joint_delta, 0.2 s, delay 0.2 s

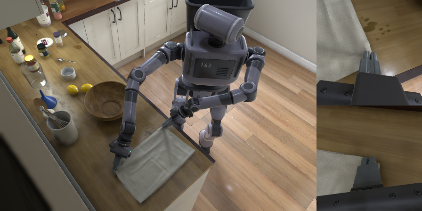R joints 93 40 -118 45 -98 33 41, 709 -491 39, 67 -25 -70, -36 -93 -1, 2. L joints 89 -14 -104 69 -97 32 -162, 434 -257 38, 20 -68 -70, -95 -31 3, 2. Torso joints 387. Camera 1218 -273 1193, -62 -2 -78, -7 100 2

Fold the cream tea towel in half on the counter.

R497499501497501498498502 L498497498498498499502498
